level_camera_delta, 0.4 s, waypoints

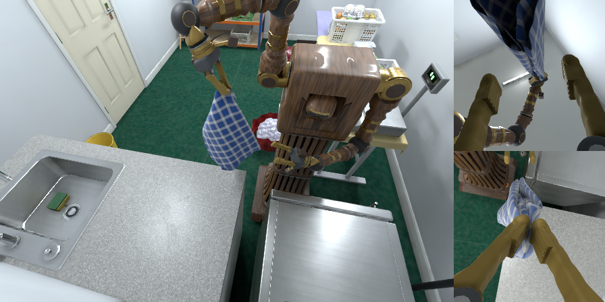R -21 390 539, 42 90 -13, -27 -1 -96, 2. L 181 704 524, -90 -43 1, 0 0 -100, 70. Camera 1796, -3 79 61, 100 4 0

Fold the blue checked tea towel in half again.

R500500500500500500498 L451480511500494501500
